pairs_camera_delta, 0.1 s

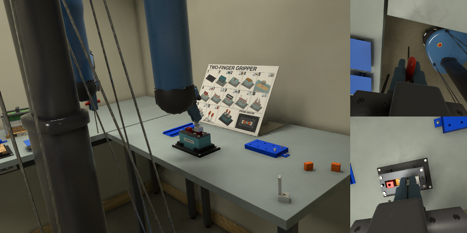R 79 4 1110, 40 81 44, 57 16 -81, 6. L -362 -41 1322, 10 96 27, 61 15 -78, 16. Base. Camera 1238, -10 -96 -27

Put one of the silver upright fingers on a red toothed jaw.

R: position x=-1 y=+2 z=+0 rotation rx=-0.2 ry=+0.0 rz=+0.2 grip=-6 | L: position x=+0 y=+0 z=+0 grip=-7 | base forward=+0 left=+0 turn_left=+0.0
